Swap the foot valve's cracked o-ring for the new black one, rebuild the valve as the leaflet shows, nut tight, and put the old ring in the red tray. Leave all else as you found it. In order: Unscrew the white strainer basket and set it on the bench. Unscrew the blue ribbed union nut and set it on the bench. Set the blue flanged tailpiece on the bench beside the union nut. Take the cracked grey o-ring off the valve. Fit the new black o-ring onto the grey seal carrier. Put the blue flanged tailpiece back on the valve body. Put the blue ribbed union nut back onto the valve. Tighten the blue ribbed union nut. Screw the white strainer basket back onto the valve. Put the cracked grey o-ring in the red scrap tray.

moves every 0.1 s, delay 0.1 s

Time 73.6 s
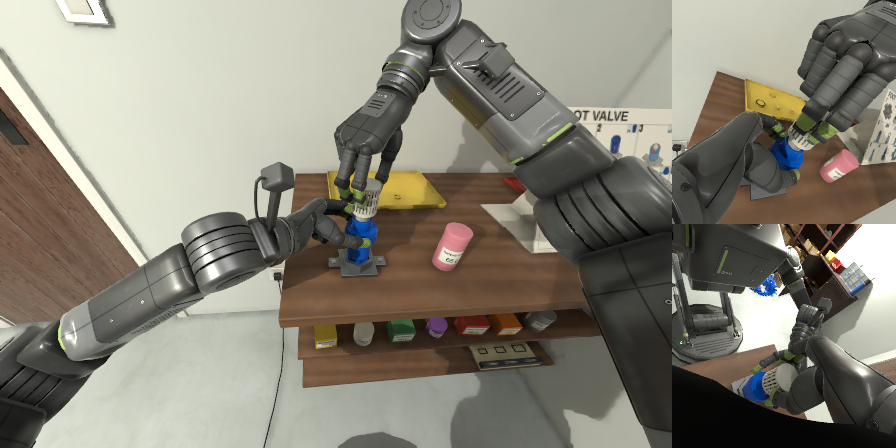C539 R514544327500600499431499428034t515522624i524570625m506571625r490543556l478542551e574533299 L514564327590542512513500401049t515484625i524420625m507418625r490457556l478458551e408583272 E492522

R499497498
R500497498
hold
R500497498
R500498499
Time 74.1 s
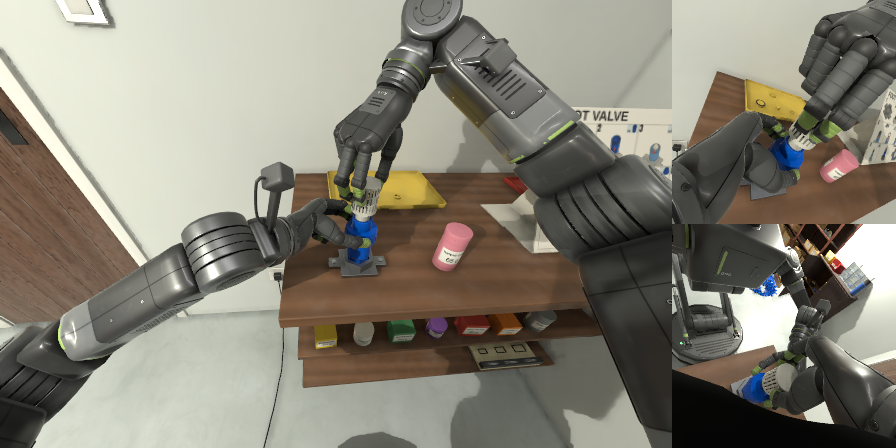C539 R514543326500600499431499428034t515522624i524570625m506571625r490543556l478542551e574532299 L514564327590542512513500401049t515484625i524420625m507418625r490457556l478458551e408583272 E492522

hold
hold
Rt504529491i497484495m500487496
Lt503471493
hold
hold
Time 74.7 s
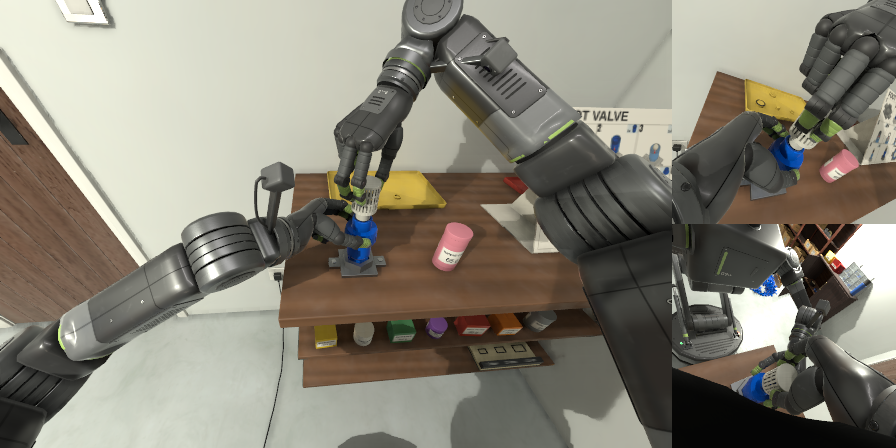C539 R514543327500600499431499428034t516522625i523570625m506571625r490543556l478542551e574532299 L514564327590542512513500401049t515484625i524420625m507418625r490457556l478458551e408583272 E492522

R500495499
R500492499
R500489499
R500490499
R500490498
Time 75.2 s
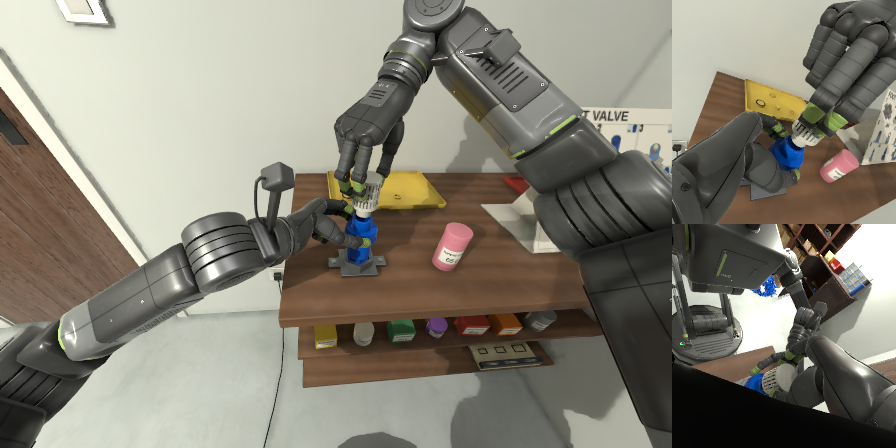C539 R514540327500600499431499428034t516521625i523570625m506571625r490543556l478542551e573530298 L514564327590542512513500401049t516484625i524420625m507418625r490457556l478458551e408583272 E492522

R500490498501501500500t502529491
R500489498501503500500
R501489499500506500500
R501490500500510500500e506494497
R502492501500514500500 Le500500500
